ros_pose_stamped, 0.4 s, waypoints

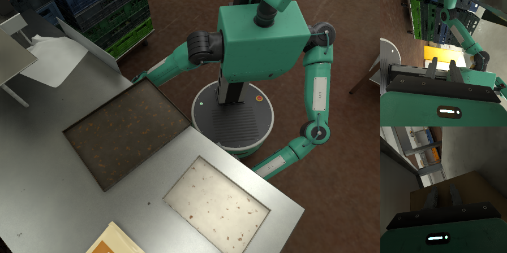R 515 -713 633, 95 24 -22, -23 3 -97, 30. L 399 -196 653, -89 -45 5, 5 1 100, 30. Camera 807 -353 1710, -45 3 -89, 9 100 -1
right_pose: {position: {x: 0.5149, y: -0.7135, z: 0.6328}, orientation: {x: -0.595, y: 0.506, z: -0.364, w: 0.507}}
right_gripper: {position: 0.0301}
left_pose: {position: {x: 0.3988, y: -0.1956, z: 0.6526}, orientation: {x: 0.589, y: -0.357, z: -0.385, w: 0.614}}
left_gripper: {position: 0.0300}

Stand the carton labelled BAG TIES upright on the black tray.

right_pose: {position: {x: 0.5515, y: -0.5559, z: 0.6331}, orientation: {x: -0.654, y: 0.429, z: -0.300, w: 0.547}}
left_pose: {position: {x: 0.3970, y: -0.1923, z: 0.6476}, orientation: {x: 0.607, y: -0.371, z: -0.366, w: 0.600}}
